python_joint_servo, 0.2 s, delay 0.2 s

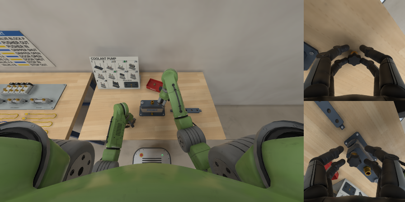R joints -15 -20 74 58 60 -148 -68, 463 -91 187, 0 0 -100, -81 59 0, 47, tips 19 -32 146, 18 32 146, -18 32 146, -18 -32 147. L joints -3 -39 50 83 141 117 95, 351 181 33, 0 0 -100, -65 76 0, 22, tips 19 19 146, 18 -19 146, -18 -22 147, -18 22 147. Torso joints 816. Base. Head 0 60. Camera 99 0 826, 50 0 -87, 0 -100 0
right.servo_j([-0.269, -0.344, 1.290, 1.020, 1.054, -2.583, -1.189])
right.gripper.move(0.047)
right.move_thumb(0.019, -0.032, 0.146)
right.move_index(0.018, 0.032, 0.146)
right.move_middle(-0.018, 0.032, 0.146)
right.move_ring(-0.018, -0.032, 0.147)
left.servo_j([-0.060, -0.677, 0.881, 1.454, 2.462, 2.038, 1.651])
left.gripper.move(0.022)
left.move_thumb(0.019, 0.019, 0.146)
left.move_index(0.018, -0.019, 0.146)
left.move_middle(-0.018, -0.022, 0.147)
left.move_ring(-0.018, 0.022, 0.147)
torso.move(0.816)
base.move(0.000, 0.000, 0.000)
head.move(-0.001, 1.046)

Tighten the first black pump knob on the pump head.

right.servo_j([-0.253, -0.259, 1.185, 1.049, 1.064, -2.599, -1.994])
right.move_middle(-0.018, 0.031, 0.146)
right.move_ring(-0.018, -0.031, 0.146)
left.servo_j([-0.060, -0.671, 0.869, 1.449, 2.470, 2.022, 1.659])
left.move_thumb(0.019, 0.019, 0.147)
left.move_index(0.018, -0.019, 0.147)
left.move_middle(-0.018, 0.016, 0.127)
left.move_ring(-0.018, -0.015, 0.127)
torso.move(0.821)
base.move(0.000, 0.000, -0.001)
head.move(0.000, 1.044)
